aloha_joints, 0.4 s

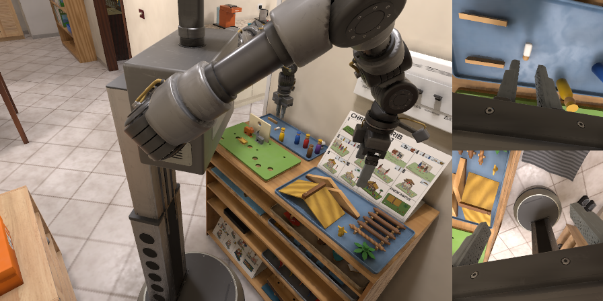R joints 133 -1 -136 98 -38 37 -165, 516 -60 410, 0 0 -100, -11 -99 0, 110. L joints 53 85 -93 71 -51 9 -52, 287 729 101, 0 0 -100, 74 -67 0, 23. Torso joints 932. Base. Camera 295 -685 862, -17 79 -59, 97 24 4
[0.930, 1.479, -1.629, 1.248, -0.887, 0.152, -0.908, 0.21, 2.323, -0.025, -2.377, 1.718, -0.661, 0.641, -2.874, 1.00, 0.932, 0.000, 0.000, 0.000]

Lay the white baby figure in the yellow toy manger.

[0.803, 1.352, -1.668, 1.100, -0.726, 0.205, -0.884, 0.21, 2.324, -0.023, -2.376, 1.721, -0.661, 0.639, -2.873, 1.00, 0.932, 0.000, 0.000, 0.000]
